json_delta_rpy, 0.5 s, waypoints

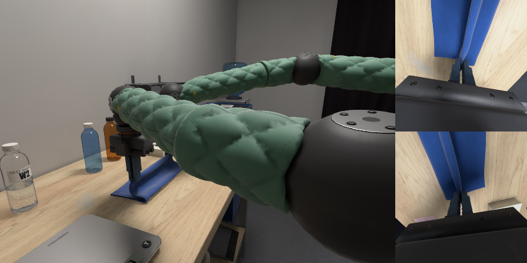R 1045 -29 65, 10 0 -99, 99 2 10, 6. L 1040 170 65, -1 0 -100, -100 -2 1, 7. Camera 659 604 336, 38 -89 -25, -92 -39 -1

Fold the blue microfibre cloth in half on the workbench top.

{"right": {"position": {"x": 34.3, "y": 0.1, "z": -29.8}, "rotation": {"roll": -0.2, "pitch": -2.2, "yaw": 0.0}}, "left": {"position": {"x": 34.2, "y": 0.1, "z": -30.8}, "rotation": {"roll": 0.2, "pitch": -0.4, "yaw": 0.0}, "grip": 0.07}}
